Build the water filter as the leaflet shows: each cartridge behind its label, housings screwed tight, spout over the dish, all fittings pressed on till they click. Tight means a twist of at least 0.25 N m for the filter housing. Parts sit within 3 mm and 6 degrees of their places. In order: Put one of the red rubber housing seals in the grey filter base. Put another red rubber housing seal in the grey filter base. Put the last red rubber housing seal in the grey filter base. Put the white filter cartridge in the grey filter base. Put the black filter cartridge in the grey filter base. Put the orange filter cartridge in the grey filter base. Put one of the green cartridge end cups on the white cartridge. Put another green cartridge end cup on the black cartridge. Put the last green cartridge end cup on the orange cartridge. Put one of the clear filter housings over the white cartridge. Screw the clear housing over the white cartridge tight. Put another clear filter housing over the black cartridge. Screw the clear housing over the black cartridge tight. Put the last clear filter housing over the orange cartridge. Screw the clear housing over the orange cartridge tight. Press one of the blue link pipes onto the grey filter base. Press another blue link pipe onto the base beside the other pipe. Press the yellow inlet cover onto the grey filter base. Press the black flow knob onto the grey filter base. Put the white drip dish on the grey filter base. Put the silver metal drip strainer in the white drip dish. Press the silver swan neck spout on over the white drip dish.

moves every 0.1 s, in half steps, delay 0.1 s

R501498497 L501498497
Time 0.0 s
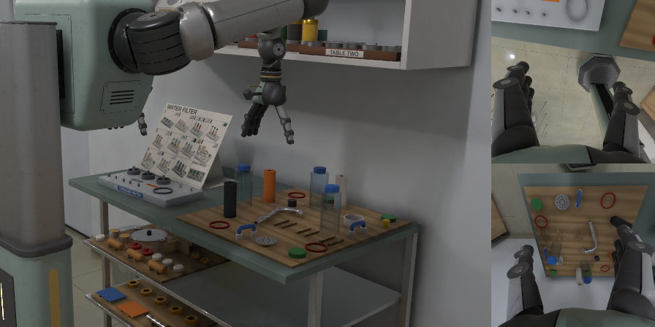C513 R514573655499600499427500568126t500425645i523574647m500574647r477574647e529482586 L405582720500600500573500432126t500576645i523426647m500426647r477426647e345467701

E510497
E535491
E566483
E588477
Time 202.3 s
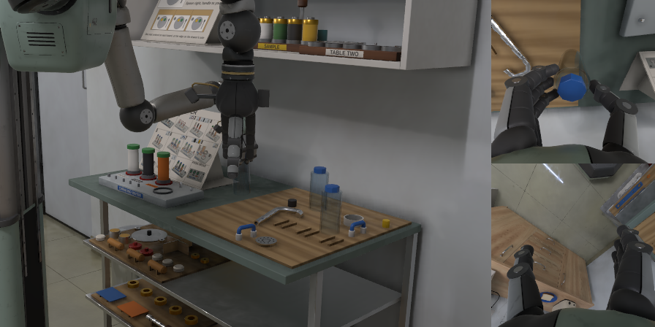C513 R493559518498600500504500600126t500425645i523574647m500574647r477574647e446458471 L493605730508598517436492576054t500534645i523470646m500463647r477471646e416564670

L438480535532442462500
L436484535527442458500
L432488537523440455500
L431490539516442453500
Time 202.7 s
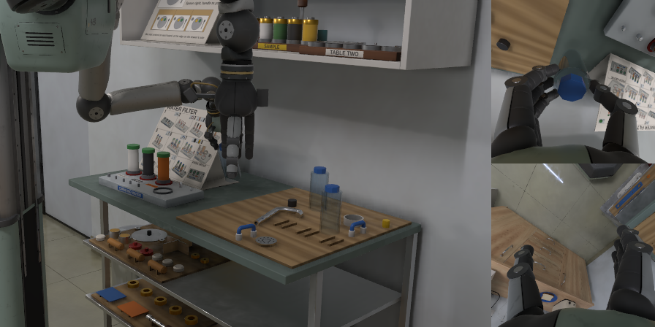C513 R493559518499600500504500600126t500425645i523574647m500574647r477574647e446458471 L480600738519586547408499539054t500534645i523470646m500463647r477471646e381558690

L428490542510442451500
L427490547503442448500
L428490552496442448500
L431486556489442450500e445528419
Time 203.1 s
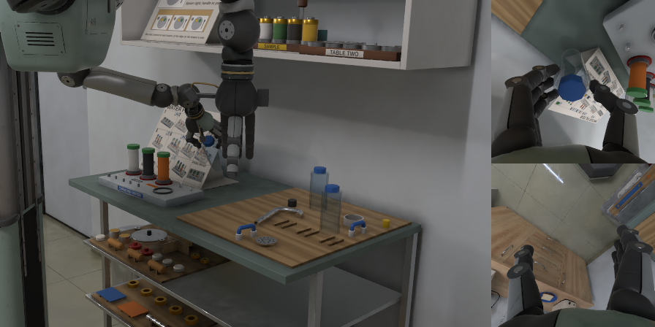C513 R493559519499600500504500600126t500425645i523574647m500574647r477574647e446458471 L465598748523574563405532498054t500534645i523471646m500463647r477471646e363536710

L435482557482444453500e463560376
L437480561479444453500e502584349
L437482561475444455500e555592347
L438482559474444457500e602586374
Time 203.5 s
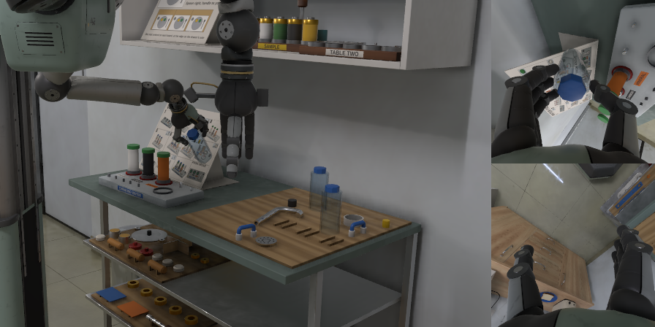C513 R493559518499600500504500600126t500425645i523574647m500574647r477574647e446458471 L451595760523573564433560455054t500534645i523471646m500463647r477471646e356549684

L439482557475440460500e634570412
L442484554475438463500e640548455
L446482552476434465500
L447478553479432468500
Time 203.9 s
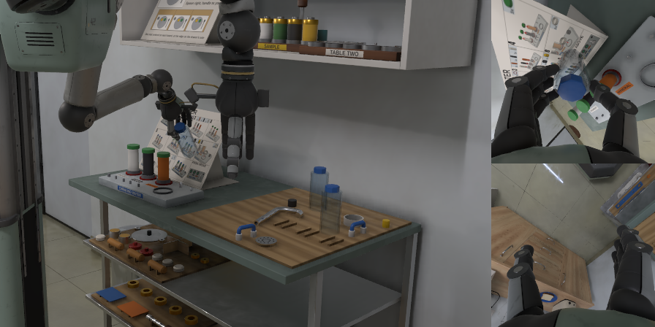C513 R493559518499600500504500600126t500425645i523574647m500574647r477574647e446458471 L439592772520579558481561423053t500534645i523471646m500463647r477471646e383564663

L451476551481432472500
L454474551483428473500
L458474549485426477500
L460476545486426478500
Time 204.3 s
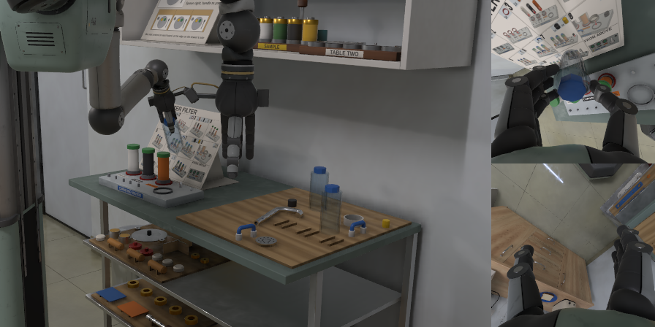C513 R493559518499600500504500600126t500425645i523574647m500574647r477574647e446458471 L429588783510585552537546419053t500534645i523471646m500463647r477471646e399565670

L460478543488426479500
L461478541490426480500
L462478537490428480500
L463480535492428480500
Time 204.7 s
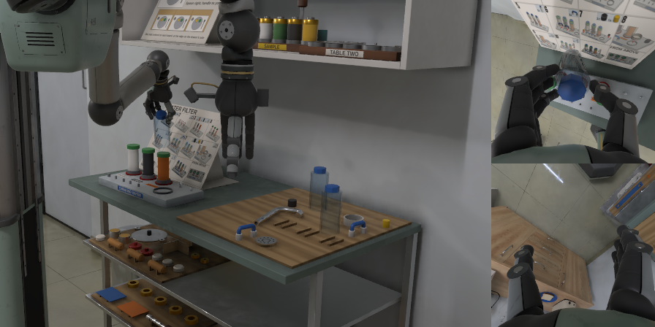C513 R493559518499600500504500600126t500425645i523574647m500574647r477574647e446458471 L420584792496589545581529449053t500534645i523471646m500463647r477471646e394561685

L462480532492426480500
L460480528492426480500
L459480527493426478500
L461482524493428478500e505474545
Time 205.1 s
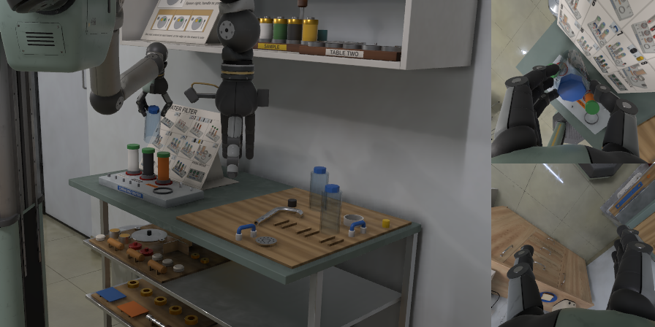C513 R493559519499600500504500600126t500425645i523574647m500574647r477574647e446458471 L412580799489593534599512500053t500534645i523471646m500463647r477471646e392555699

L462486519492430480500
L461488514494434481500
L460490511494434481500
L461492509492434480500
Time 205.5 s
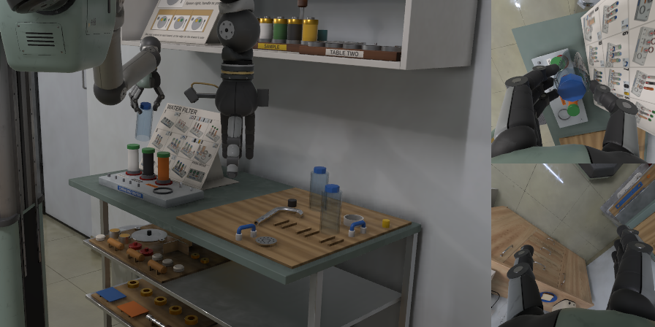C513 R493559519499600500504500600126t500425645i523574647m500574647r477574647e446458471 L404578803488597523586499550053t500534645i523471646m500463647r477471646e393549708

L463494508491436481500
L464498502490438483500
L469504495489444485500
L474508491488454486500
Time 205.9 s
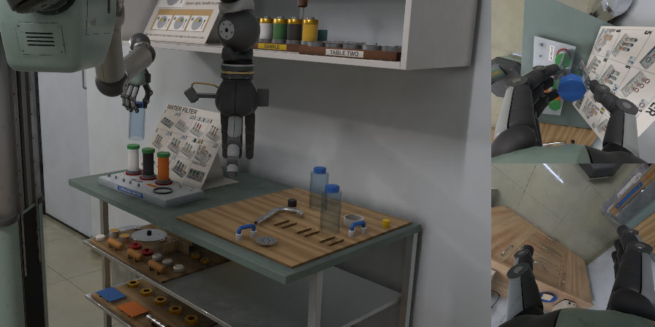C513 R493559519499600500504500600126t500425645i523574647m500574647r477574647e446458471 L396577805494599511551493586053t500534645i523471646m500463647r477471646e392544715

L479508488487466491500
L487506488489478495500
L493502493495490497500
hold
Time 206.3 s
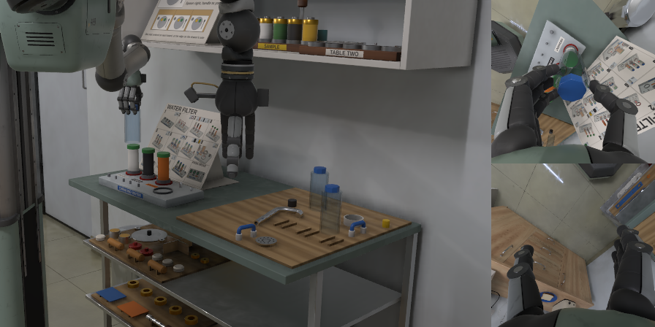C513 R493559519499600500504500600126t500425645i523574647m500574647r477574647e446458471 L392579803500600501526499597053t500534645i523471646m500463647r477471646e392541718

L500498497500500500500
hold
hold
hold
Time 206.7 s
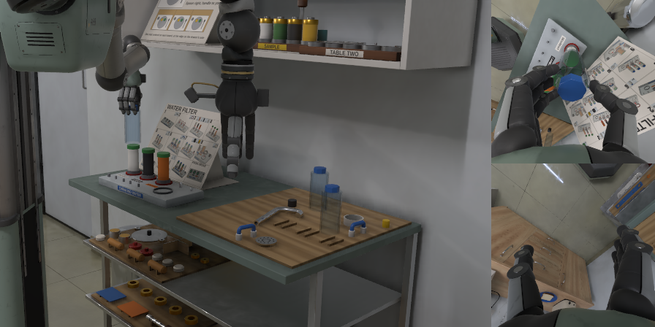C513 R493559519499600500504500600126t500425645i523574647m500574647r477574647e446458471 L392580803501600501525499597053t500534645i523471646m500463647r477471646e392541718

hold
hold
hold
L497498498
L495498497
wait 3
L501512496
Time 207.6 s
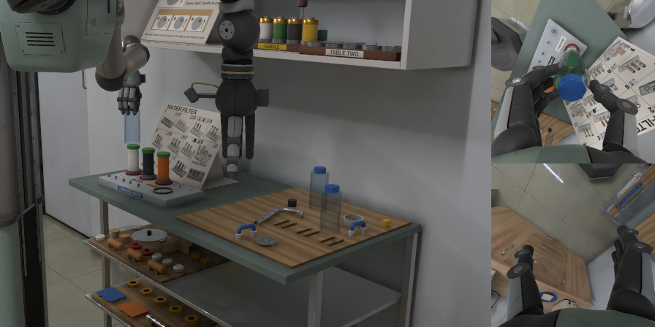C513 R493559519499600500504500600126t500425645i523574647m500574647r477574647e446458471 L392580803501600501525499597053t500534645i523471646m500463647r477471646e392541718

L502528494501500498500
L501536496
L498534499
L498536499
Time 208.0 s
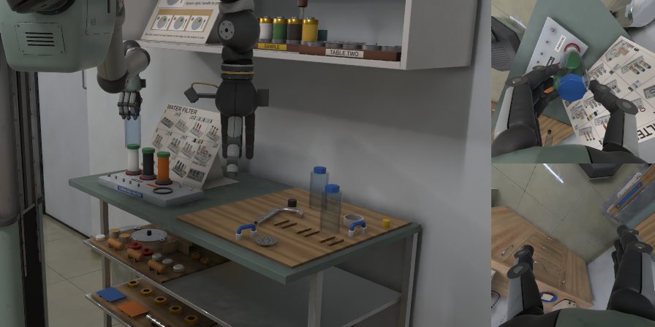C513 R493559519499600500504500600126t500425645i523574647m500574647r477574647e446458471 L392585802501600501525498597053t500534645i523471646m500463647r477471646e394542716

L497538498
L497536498
L498534496
L500534497
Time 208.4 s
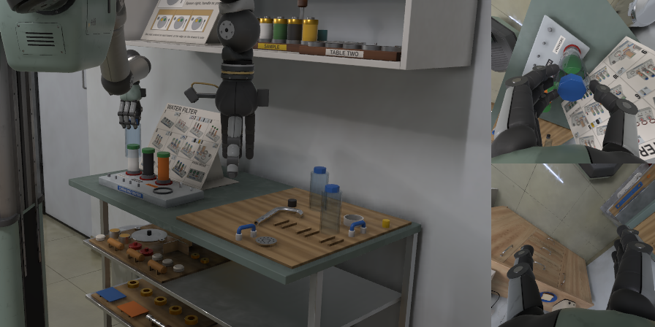C513 R493559519499600500504500600126t500425645i523574647m500574647r477574647e446458471 L392594802501600501525499597053t500534645i523471646m500463647r477471646e397543716

L498534499
L498532499
L498528499
L497516498
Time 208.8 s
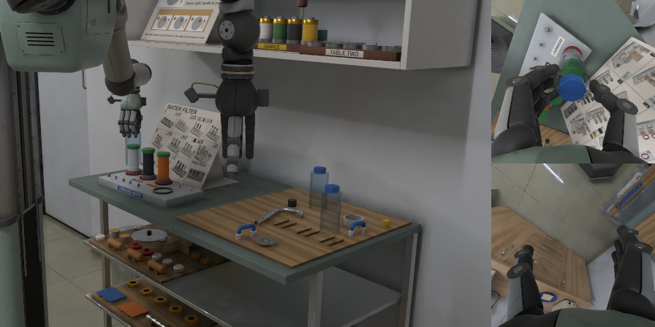C513 R493559519499600500504500600126t500425645i523574647m500574647r477574647e446458471 L392602802501600501525499597053t500534645i523471646m500463647r477471646e400544715

hold
hold
hold
hold
L498498499
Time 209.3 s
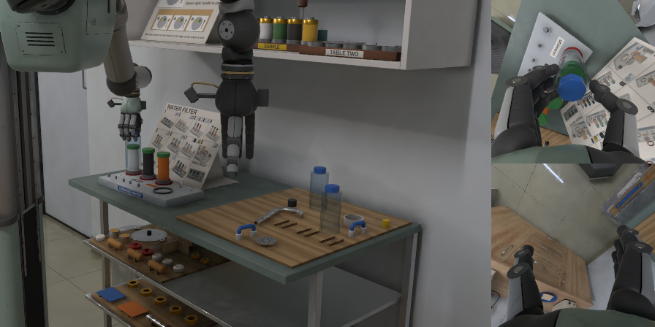C513 R493559519499600500504500600126t500425645i523574647m500574647r477574647e446458471 L392604802501600501525498597053t500534645i523471646m500463647r477471646e401544715

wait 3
Lt500485497i500506498m500515498
L498500499
L500502500
L500504500
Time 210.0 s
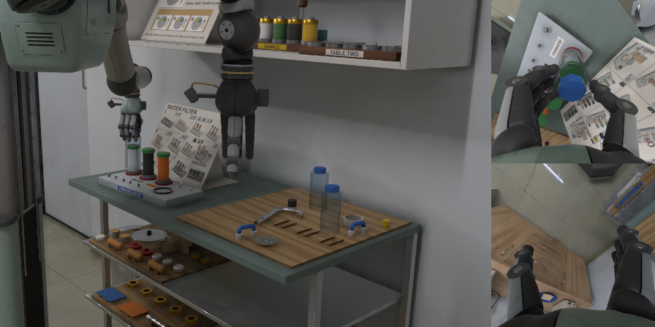C513 R493559519499600500504500600126t500425645i523574647m500574647r477574647e446458471 L392605802501600501525498597054t500534645i523471646m500463647r477471646e401544715

L498506499
L497506498
L497502498
hold
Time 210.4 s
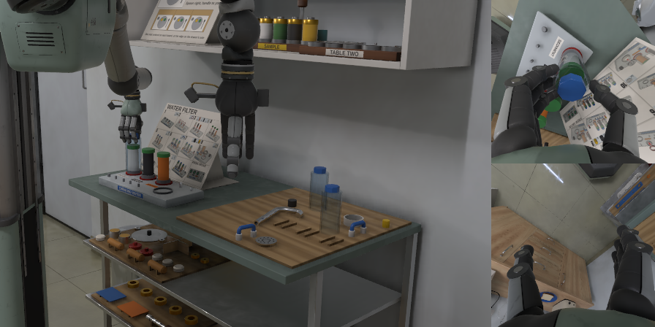C513 R493559519499600500504500600126t500425645i523574647m500574647r477574647e446458471 L392606803501600501525498597054t500534645i523470646m500463647r477471646e402543716

L498498499
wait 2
L498500499500526500500t500493499i500503500m500508500r500502500
L498500499500558500500t500501500i500501500m500501500r500501500
L498500499500584500500t500499500i500501500m500501500
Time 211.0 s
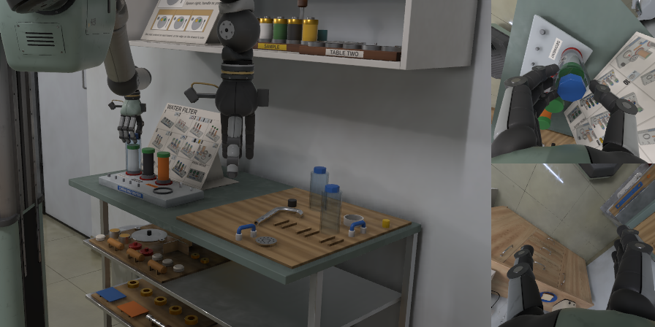C513 R493559519499600500504500600126t500425645i523574647m500574647r477574647e446458471 L392606803501600501532498595054t500534645i523470646m500462647r477471646e401544715

L498500499500600500500t500499500m500501500r500501500
L498500499500608500500t500499500i500500501m500501500r500500501
L498500499501610498500t500496499i500501500m500503499r500502500
L498500499501608498500t500492499i500504500m500505500r500504500
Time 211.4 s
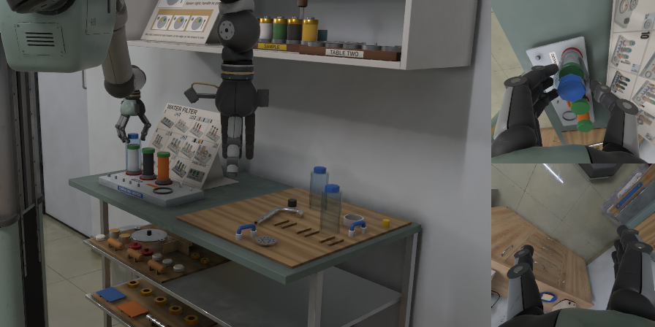C513 R493559518499600500504500600126t500425645i523574647m500574647r477574647e446458471 L393607802501600499591499541057t500535645i523469647m500461647r477470647e399545713

L498500499500610500500t500491498i500505499m500506499r500505499
L498500499500610500500t500492499
L497500500501610498500t500493499i500503499m500504499r500503499
L497498500500610497500t500494500i500502500e486490510
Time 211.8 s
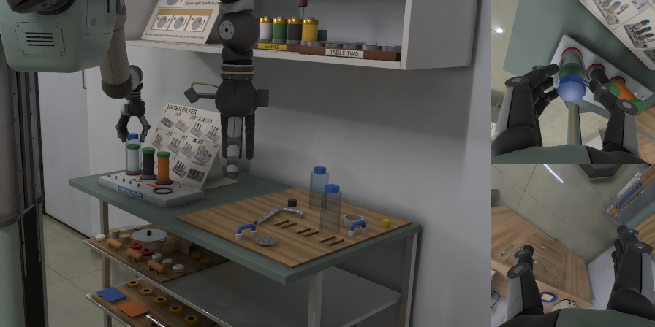C513 R493559518499600500504500600126t500425645i523574647m500574647r477574647e446458471 L393607802500600498592499460055t500535645i523470646m500462647r477470646e397546713

L497498500498610499500t500495499i500501500m500502500r500502500
L497500500501610498500
L499500502501608498500t500495499
L499498502500610500500r500501500
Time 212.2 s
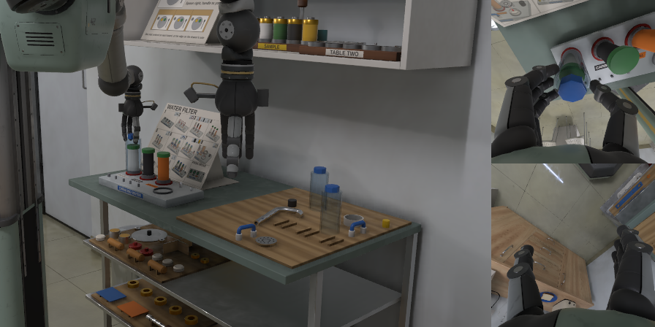C513 R493559519499600500504500600126t500425645i523574647m500574647r477574647e446458471 L392607802499600498533498405056t500535645i523470646m500462647r477471646e394544715

L499498502498610499500
L499500502500608497500t500494499e477470525
L499500502500610497500r500502500
L499498502498610499500
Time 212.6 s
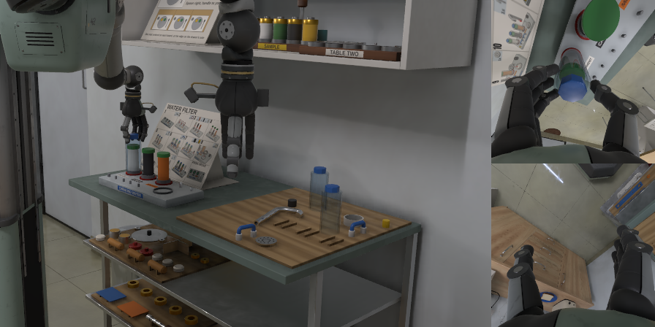C513 R493559519499600500504500600126t500425645i523574647m500574647r477574647e446458471 L392607802498600499451498413056t500536645i523470646m500462647r477471646e390540718

L499498502500608500500
L500500500501610498500
L500500500498610499500
L500498500498610499500
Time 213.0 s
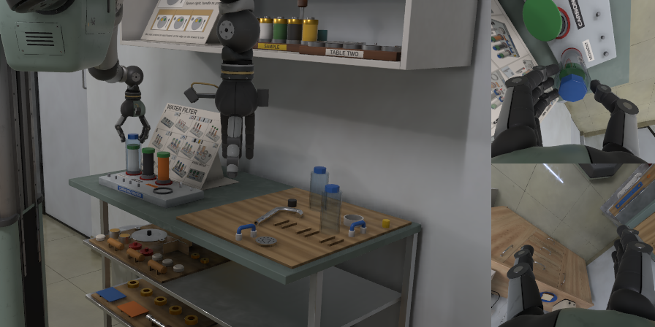C513 R493559519499600500504500600126t500425645i523574647m500574647r477574647e446458471 L392607802498600501403498478056t500536645i523470646m500462647r477471647e384533723

L500498500498608499500
L500498500500608500500
L500498500501608498500e490480510
L500498500500612497500
